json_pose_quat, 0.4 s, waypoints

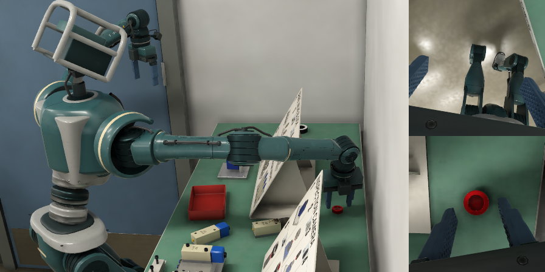R 538 -523 859, 17 24 -96, 82 -57 0, 50. L 367 198 1140, 0 0 -100, 0 -100 0, 110. Base. Camera -615 -1495 1740, 53 75 -40, 79 -61 -9
{"right": {"position": [0.538, -0.523, 0.859], "rotation": [0.069, -0.877, -0.456, -0.131], "gripper": 0.050}, "left": {"position": [0.367, 0.198, 1.140], "rotation": [0.000, 1.000, 0.001, 0.000], "gripper": 0.110}, "base": [0.000, 0.000, 0.000]}

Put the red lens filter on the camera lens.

{"right": {"position": [0.543, -0.516, 0.839], "rotation": [0.068, -0.877, -0.456, -0.132]}}
